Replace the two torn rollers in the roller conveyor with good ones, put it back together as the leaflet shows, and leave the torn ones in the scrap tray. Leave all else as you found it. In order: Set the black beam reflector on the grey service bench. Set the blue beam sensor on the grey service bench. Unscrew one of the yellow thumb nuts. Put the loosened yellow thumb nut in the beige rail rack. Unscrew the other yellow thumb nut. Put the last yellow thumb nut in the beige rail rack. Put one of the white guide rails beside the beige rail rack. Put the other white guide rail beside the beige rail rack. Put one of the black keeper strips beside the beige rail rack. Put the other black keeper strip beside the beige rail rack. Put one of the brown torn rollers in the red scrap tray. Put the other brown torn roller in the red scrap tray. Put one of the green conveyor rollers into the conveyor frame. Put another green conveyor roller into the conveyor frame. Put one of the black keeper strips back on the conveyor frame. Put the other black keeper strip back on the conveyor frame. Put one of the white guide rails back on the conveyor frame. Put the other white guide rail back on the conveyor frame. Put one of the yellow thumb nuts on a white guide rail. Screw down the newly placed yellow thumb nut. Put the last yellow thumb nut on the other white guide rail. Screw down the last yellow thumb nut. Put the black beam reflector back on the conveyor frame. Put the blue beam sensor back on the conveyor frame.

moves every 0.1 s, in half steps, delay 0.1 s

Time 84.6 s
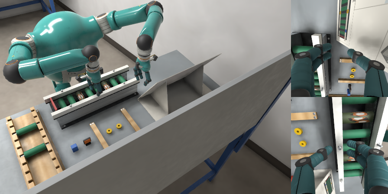C549 R450707446496600505445494583032t500475645i512524646m488524646e381657420 L509704465500600499556499417036t500527645i512475647m488474647e521648539

L555474580
L542480561
L525490533
hold
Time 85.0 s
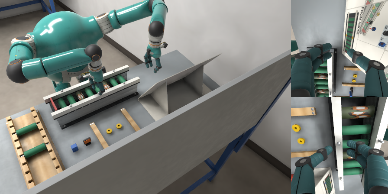C549 R451707447497600505445494583032t500475645i512524646m488524646e382658421 L521698483500600499556499417036t500527645i512474647m488474647e524650557

L500500500
hold
R500502500 L500500500
R500518500
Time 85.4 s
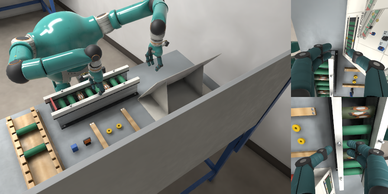C549 R451707447497600505445494583032t500475645i512524646m488524646e382658421 L522698484500600500556500417036t500527645i512475647m488474647e524650558

R498536501
R500542500
R500540500t500504500i500496500m500497500
R500528500t500508500i500493500m500493500
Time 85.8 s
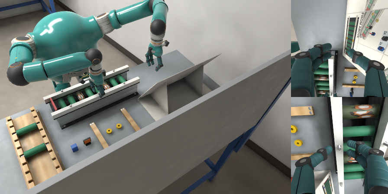C549 R451714447497600505445494583032t500475645i512524646m488524646e382661420 L522698484500600500556500417036t500527645i512474647m488474647e524650558

R500516500t500508498i500494499m500494499
Rt500502500i500498500m500498500
R500502500t500504500i500496500m500496500
Rt500498501m500497501
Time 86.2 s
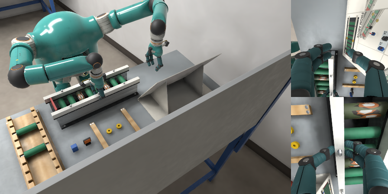C549 R451718447497600505445494583019t500482645i512518646m488519646e382663419 L522698484500600500556500417036t500527645i512475647m488474647e524650558

Ri500496500m500496500
Rt500508497i500495498m500496498
Rt500521491i500486494m500486494
R500498500t500531484i500478490m500479490
R500482500t500531483i500477489m500477489
